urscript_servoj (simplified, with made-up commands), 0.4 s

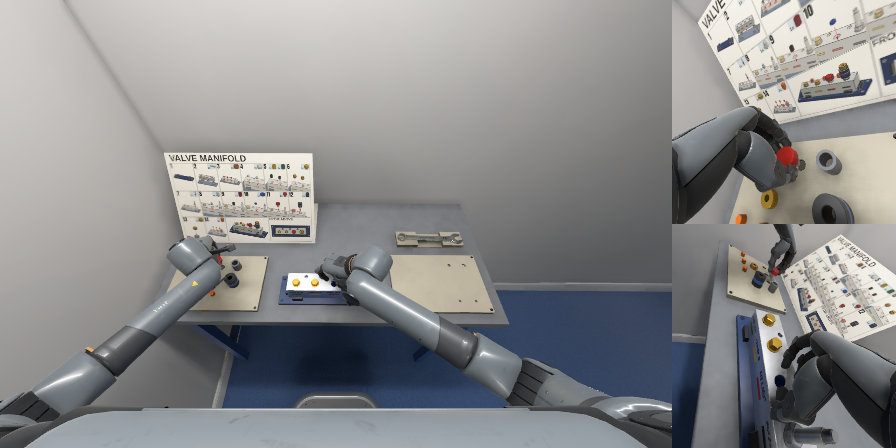R joints 12 26 -52 102 22 -52 5, 455 6 55, -1 0 -100, 62 79 -1, 16, tips 17 24 107, 26 69 109, 6 44 75, -13 40 66. L joints 1 45 -29 93 4 -55 71, 532 386 56, 1 0 -100, -86 -50 -1, 26, tips 17 -26 123, 25 -68 125, 6 -68 124, -13 -41 58. Torso joints 868. Base. Head 0 52. Camera 126 0 752, 62 0 -78, 0 -100 0
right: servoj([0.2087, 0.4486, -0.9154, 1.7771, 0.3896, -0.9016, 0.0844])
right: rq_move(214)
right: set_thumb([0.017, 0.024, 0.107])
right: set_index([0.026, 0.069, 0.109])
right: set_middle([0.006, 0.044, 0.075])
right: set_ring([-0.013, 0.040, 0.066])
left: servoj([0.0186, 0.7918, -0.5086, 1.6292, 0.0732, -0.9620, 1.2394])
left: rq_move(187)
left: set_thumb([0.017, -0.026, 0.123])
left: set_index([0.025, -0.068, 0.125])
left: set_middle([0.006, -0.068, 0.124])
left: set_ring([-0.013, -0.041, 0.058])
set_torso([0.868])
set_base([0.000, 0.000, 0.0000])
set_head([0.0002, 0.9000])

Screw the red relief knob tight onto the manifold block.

right: servoj([0.2144, 0.4717, -0.8983, 1.8596, 0.4008, -0.9684, 0.1022])
right: rq_move(212)
right: set_thumb([0.017, 0.024, 0.108])
right: set_middle([0.006, 0.044, 0.074])
left: servoj([-0.1258, 0.8919, -0.4521, 1.9845, 0.0781, -1.1591, 1.2840])
left: rq_move(227)
left: set_thumb([0.019, -0.043, 0.118])
left: set_index([0.024, -0.058, 0.122])
left: set_middle([0.006, -0.058, 0.121])
left: set_ring([-0.013, -0.042, 0.057])
set_torso([0.867])
set_base([0.000, 0.000, 0.0003])
set_head([0.0018, 0.8995])
